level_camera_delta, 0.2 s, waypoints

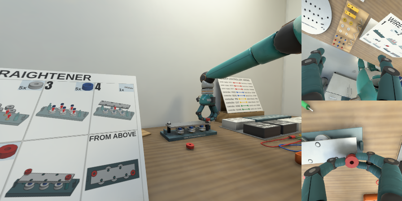R 311 133 551, 1 100 0, 96 -1 27, 19, tips 0 -20 129, 12 16 130, -12 16 130. L -464 -176 7, 0 100 0, 75 0 66, 126, tips 0 75 145, 12 -74 147, -12 -74 147. Base. Head -41 2. Camera 202, 0 4 100, 100 0 0

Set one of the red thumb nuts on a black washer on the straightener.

R500501501501612499485t500505498i500494496m500494498 L500500500 B500500500 E501500
